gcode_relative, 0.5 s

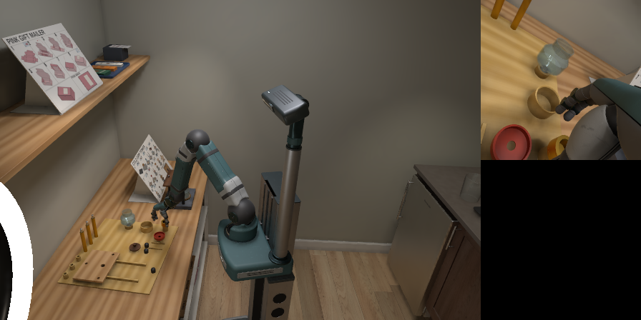R 391 -371 97, 0 -1 -100, 65 -76 1, 71, tips 15 4 125, 24 90 126, 7 90 126. Base. Camera 357 1150 1252, -21 -86 -47, -98 22 4

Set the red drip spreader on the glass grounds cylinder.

G91 G1 X8.5 Y19.7 Z-28.8 A0.0 B0.2 C2.1 S71.3
